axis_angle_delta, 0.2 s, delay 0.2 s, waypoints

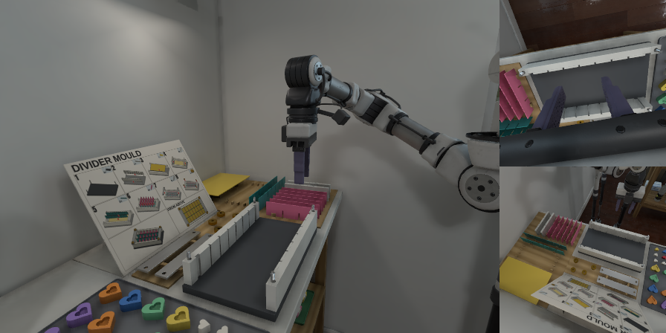R 631 134 225, 0 0 -100, -6 100 0, 53. Base. Camera 481 731 397, 42 -88 -24, -91 -42 -3

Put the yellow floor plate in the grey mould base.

position: 0.5 -0.3 0.3; rotation: -0.01 0.00 -1.00 3.4; gripper: 5.0
base: 0.0 0.0 0.1
